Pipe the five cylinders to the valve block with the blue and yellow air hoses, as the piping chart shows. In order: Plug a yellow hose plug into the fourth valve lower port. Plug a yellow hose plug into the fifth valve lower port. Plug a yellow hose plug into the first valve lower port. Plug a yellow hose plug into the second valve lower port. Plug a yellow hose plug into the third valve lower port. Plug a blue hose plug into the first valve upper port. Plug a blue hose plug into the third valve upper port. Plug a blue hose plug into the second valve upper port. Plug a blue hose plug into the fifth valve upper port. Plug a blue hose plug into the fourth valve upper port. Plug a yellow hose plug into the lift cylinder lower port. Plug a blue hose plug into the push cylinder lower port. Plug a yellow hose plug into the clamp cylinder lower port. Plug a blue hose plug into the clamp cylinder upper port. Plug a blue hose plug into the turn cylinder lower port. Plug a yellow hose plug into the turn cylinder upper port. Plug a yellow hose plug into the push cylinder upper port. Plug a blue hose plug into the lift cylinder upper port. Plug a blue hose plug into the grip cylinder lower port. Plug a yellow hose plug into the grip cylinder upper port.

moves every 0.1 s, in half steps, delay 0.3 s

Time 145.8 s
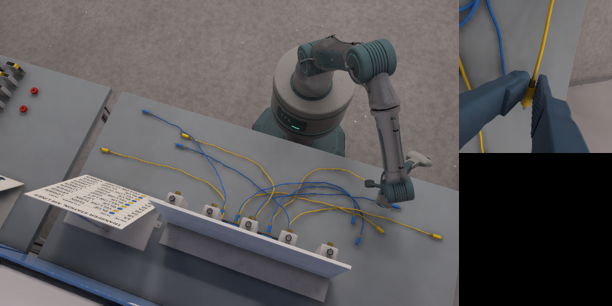C568 R621844354520594528553465577010e585735414

R499496504
hold
hold
R499496502
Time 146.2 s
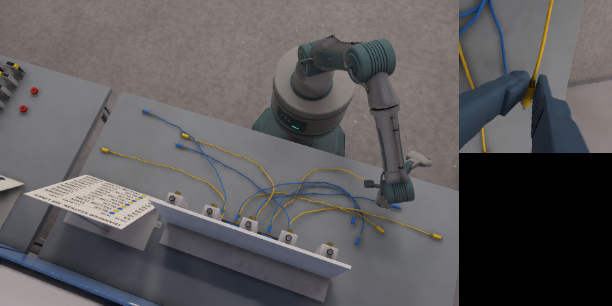C568 R621844354520594529553465577010e585735414

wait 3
R482482491498514501500
R461468477498528501500
R445454466496538501500
R442456463496540501500
R442454463497540503500
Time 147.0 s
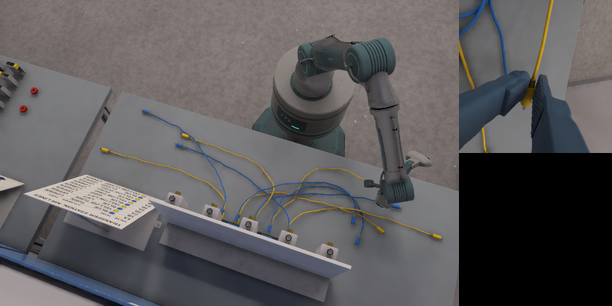C568 R619842353520594527558466574010e583733415

R442456463497540503500
R444456462497540503500
R444454462497540503500
R444456462497540503500
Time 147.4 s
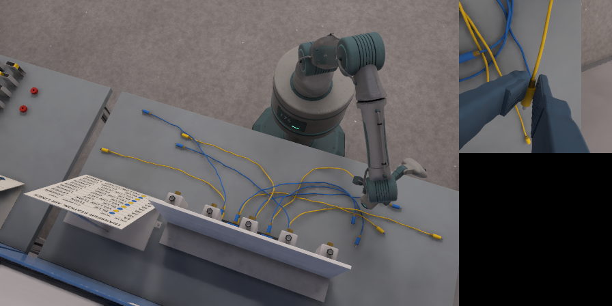C568 R608834345526595519576468556010e576731417

R442454461497540503500
R442454461497540503500
R442454461497540503500
R442458461497540503500
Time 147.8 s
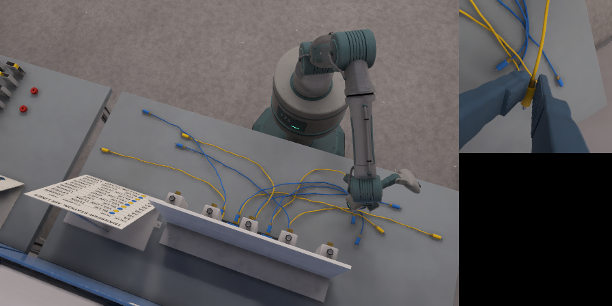C568 R596825337528596509589470533010e571729419

R444458464497542503500
R444458464499542504500
R444456464499540504500
R444458464499538504500
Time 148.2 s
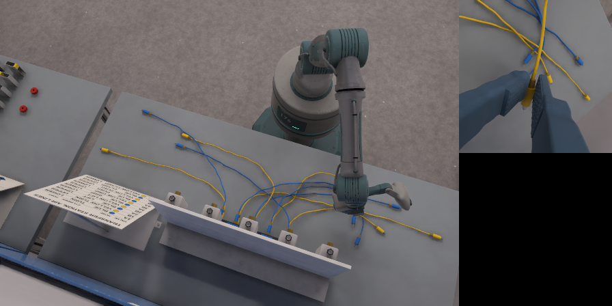C568 R585817328528596500596472507010e567729420

R444466462499536504500
R451492459499528504500
R462522458499520502500
R475542462
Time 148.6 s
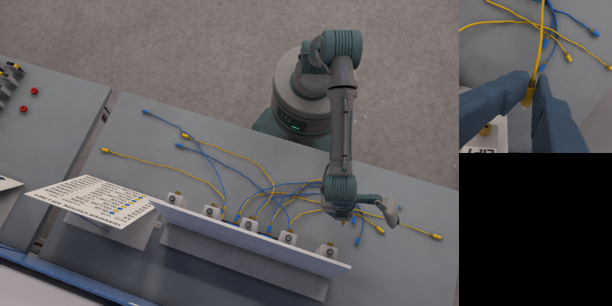C568 R574809321525597493595474480010e563730418

R485542471498504501500
R492526483
hold
hold
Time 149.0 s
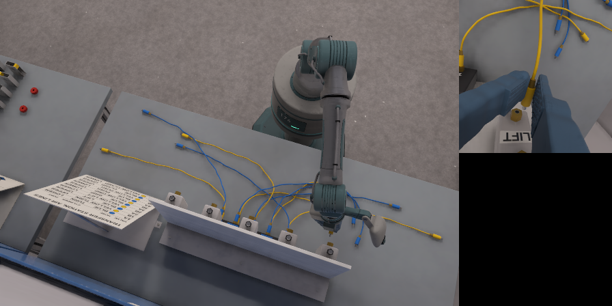C568 R567814312523597491592476469010e561735411

hold
hold
R500504500
R499508496
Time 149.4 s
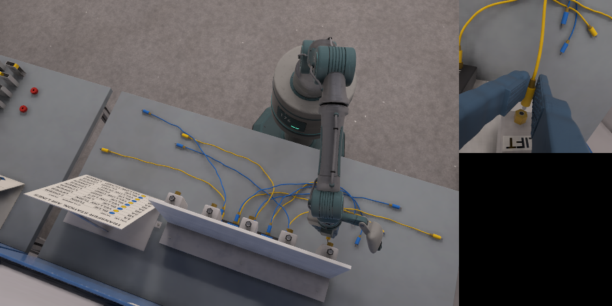C568 R566816311522597489592476469010e561735411

R500508494
R498502491
R496498491
R495496488
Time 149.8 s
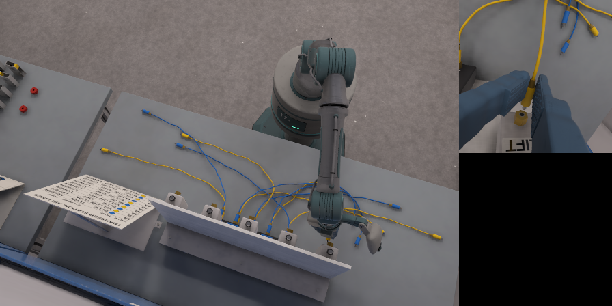C568 R566818310522597490592476469010e561736409

R495498488
R495498488
R497498489
R496500486
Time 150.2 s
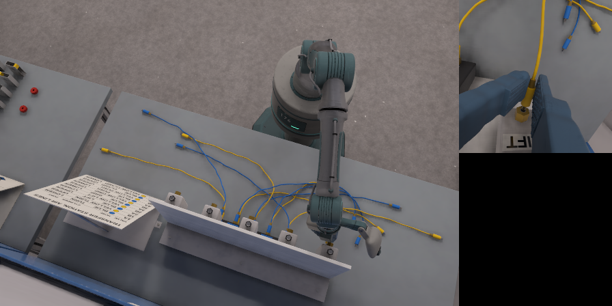C568 R565818307522597490592476469010e560738407

R497500487
R498500491
R502500501
R504502507
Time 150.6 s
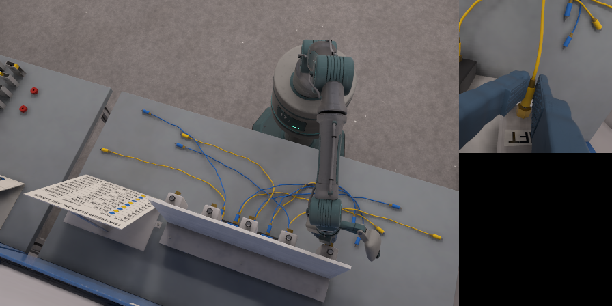C568 R565818306522597490592476469010e560740405

R504502509
hold
hold
R502500507502500499516
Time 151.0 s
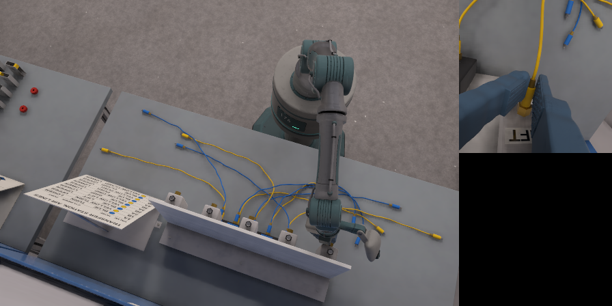C568 R565818305522597489592476469010e560739406

hold
R501500504
hold
hold
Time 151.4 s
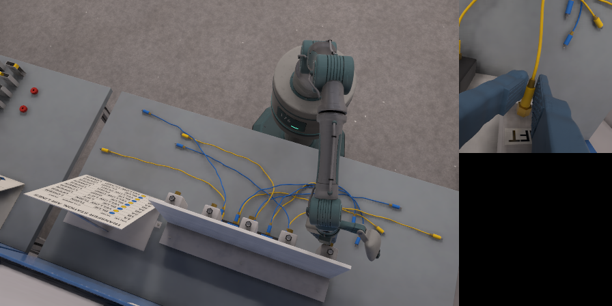C568 R565818306522597489592476469025e560739406

R501496502
R504494509
R507486521
R509466536
R514446547
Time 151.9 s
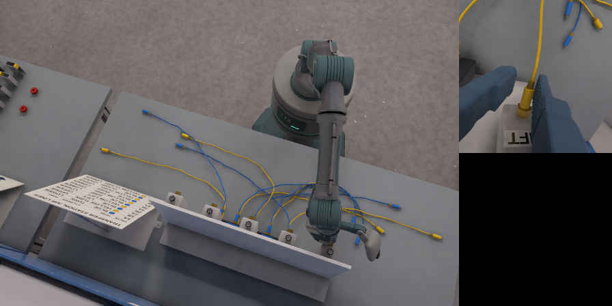C568 R565818306522597490592476469026e560739406

R524440556
R537450562501498498500
R554480561501496496500
R569512557499496496500
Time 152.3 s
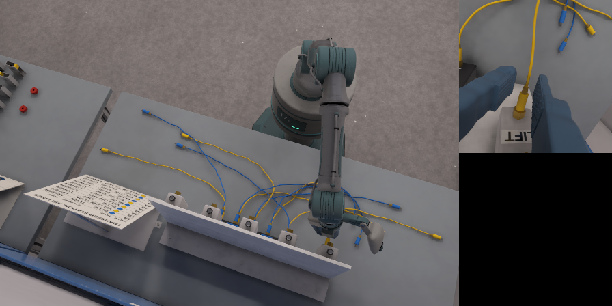C568 R567812313522597489592476469026e562732415

R580538549500494494500
R580548547500494494500
R574560541502494494500
R564568539500494494500
